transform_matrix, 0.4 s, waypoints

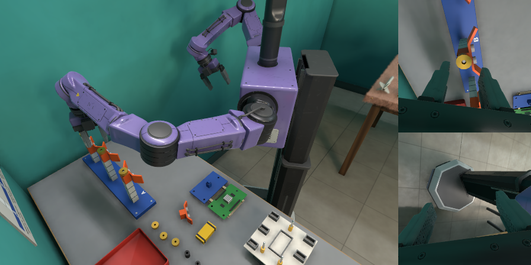R 253 -222 192, -48 -1 -87, -86 16 48, 94. L 602 294 228, 0 0 -100, -80 -60 0, 46. Base. Camera 86 804 758, 21 -74 -64, -97 -22 -6
right matrix: -0.135 -0.864 -0.485 0.253 -0.987 0.161 -0.011 -0.222 0.087 0.477 -0.875 0.192; gripper: 0.094
left matrix: 0.596 -0.803 0.004 0.602 -0.803 -0.596 -0.001 0.294 0.003 -0.002 -1.000 0.228; gripper: 0.046
base: 0.000 0.000 0.000

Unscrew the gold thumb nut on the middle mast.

right matrix: -0.135 -0.863 -0.487 0.255 -0.987 0.161 -0.011 -0.222 0.088 0.479 -0.873 0.192
left matrix: 0.589 -0.808 0.001 0.606 -0.808 -0.589 -0.002 0.294 0.002 0.000 -1.000 0.185
